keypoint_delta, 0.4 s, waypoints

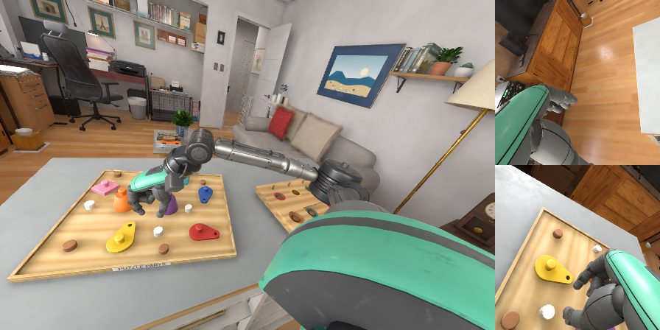R -169 342 299, 0 100 0, -100 0 -3, 15, tips 15 25 125, 15 68 125, 6 43 74, -10 40 66, -21 39 60. L -391 29 -84, 0 100 0, 81 0 -58, 96, tips 15 12 123, 21 -106 124, 4 -106 125, -13 -107 122, -28 -104 102. Base. Head -55 20. Camera 414, 10 47 87, 98 -21 0

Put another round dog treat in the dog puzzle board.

R366518433496500498505500504t500501500i500500500m500500500r500500500l500500500 L500500500500500499500500499 B500500500
